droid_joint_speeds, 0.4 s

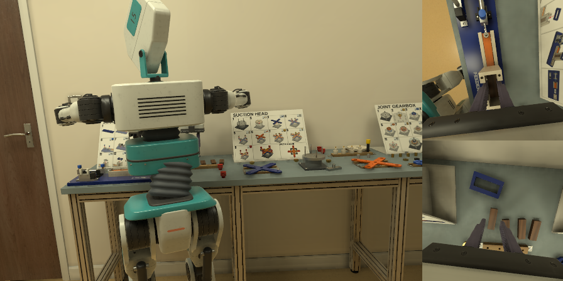R joints 87 45 -94 95 -93 84 -109, 491 -234 62, 0 0 -100, -38 -93 0, 42. L joints 83 28 -85 116 -95 94 -20, 363 74 97, 0 1 -100, 95 -31 0, 24. Torso joints 364. Base. Camera -1137 151 434, 94 -28 -18, -30 -95 -5

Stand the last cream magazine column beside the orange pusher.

[0.00, 0.00, 0.00, 0.00, 0.00, 0.00, 0.00, 0.68, -0.04, 0.00, -0.04, 0.00, -0.06, -0.04, -0.01, 1.00, 0.000, 0.000, 0.000, 0.000]
